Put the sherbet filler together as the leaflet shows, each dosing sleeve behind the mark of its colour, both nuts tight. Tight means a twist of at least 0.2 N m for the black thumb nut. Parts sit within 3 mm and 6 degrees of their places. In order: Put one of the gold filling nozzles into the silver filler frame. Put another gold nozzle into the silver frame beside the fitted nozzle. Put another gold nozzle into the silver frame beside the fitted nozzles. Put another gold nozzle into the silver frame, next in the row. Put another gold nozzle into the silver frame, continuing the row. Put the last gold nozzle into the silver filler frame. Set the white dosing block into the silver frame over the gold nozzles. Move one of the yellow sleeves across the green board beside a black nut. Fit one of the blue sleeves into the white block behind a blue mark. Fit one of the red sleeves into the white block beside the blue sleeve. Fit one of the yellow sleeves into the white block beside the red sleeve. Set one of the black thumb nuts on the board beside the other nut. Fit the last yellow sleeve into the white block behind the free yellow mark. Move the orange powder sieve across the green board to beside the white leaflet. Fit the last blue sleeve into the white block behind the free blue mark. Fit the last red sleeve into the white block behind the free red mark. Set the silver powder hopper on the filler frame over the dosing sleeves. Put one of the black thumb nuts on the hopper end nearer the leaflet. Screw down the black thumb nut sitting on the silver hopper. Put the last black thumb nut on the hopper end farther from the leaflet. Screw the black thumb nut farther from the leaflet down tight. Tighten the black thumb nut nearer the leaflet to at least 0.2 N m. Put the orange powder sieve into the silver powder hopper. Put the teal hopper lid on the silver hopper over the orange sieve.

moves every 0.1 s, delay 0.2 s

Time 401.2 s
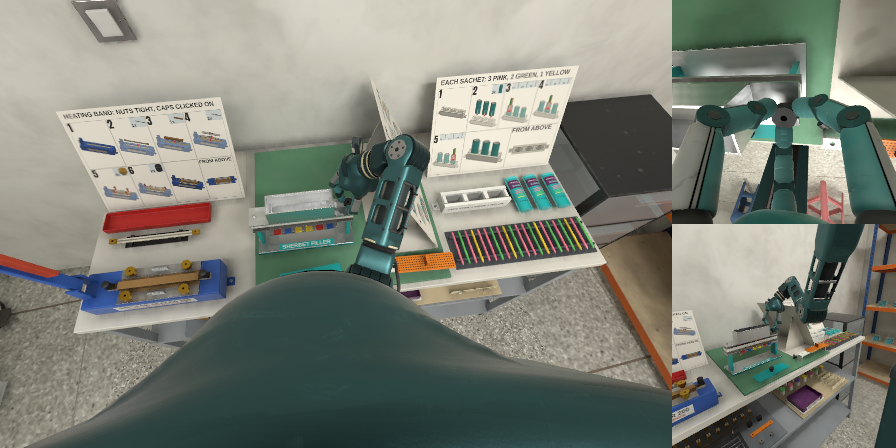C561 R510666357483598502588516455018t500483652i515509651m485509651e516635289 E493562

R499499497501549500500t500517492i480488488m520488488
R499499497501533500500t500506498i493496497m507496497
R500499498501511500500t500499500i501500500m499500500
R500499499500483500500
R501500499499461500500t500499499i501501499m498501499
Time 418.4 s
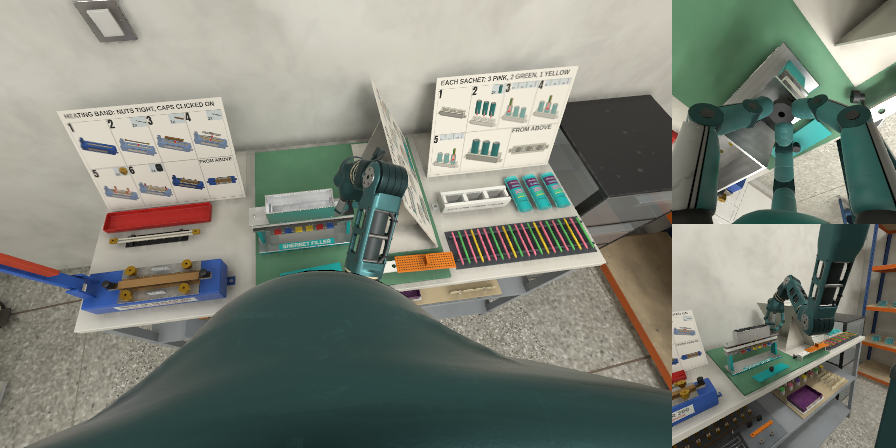C561 R510666356488599511541515410017t500479651i514508650m489506649e509642277 E493562

R501500502500450500500
R500500502500450501500t500502500i498499500m501499500
R500500502500468501500t500513495i485491492m515491492
R499500501500491501500t500523488i473484482m526485481
R498500500500519500500t500525486i469482477m530483476
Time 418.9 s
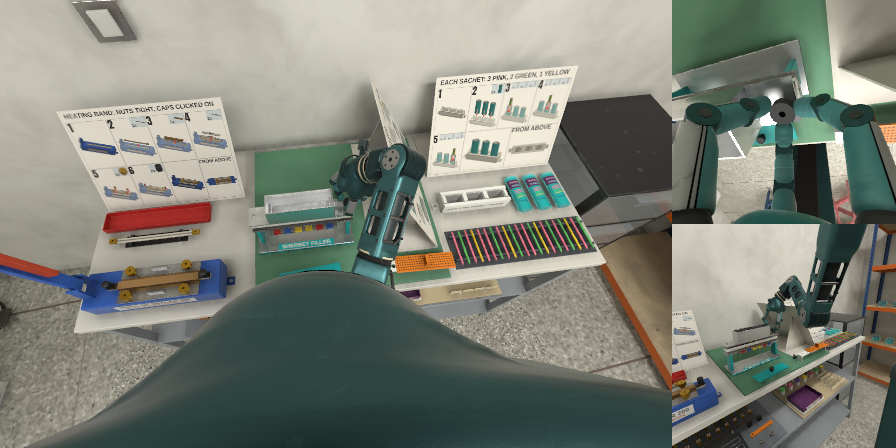C561 R510666356484599503583515446021t500478651i517510650m487507650e514637287 E493562

R497500499500539500500i471483478
R497500499500550500500
R497500499500549500500t500519490i478487485m522487484
R498500500501533500500t500507497i492495496m508495496
R499499501501512500500t500499500i501500500m499500500
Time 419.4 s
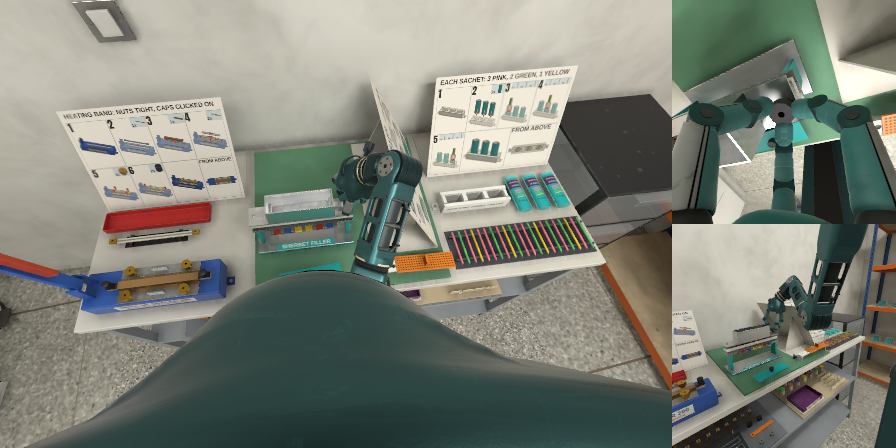C561 R510666356485599508561515422016t500479651i514508649m489506649e511640281 E493562

R500499501500484500500
R501500502500461500500
R501500502500449500500
R500500502500451501500t500502500i498499500
R499500502500468501500t500513494i485491492m515491491
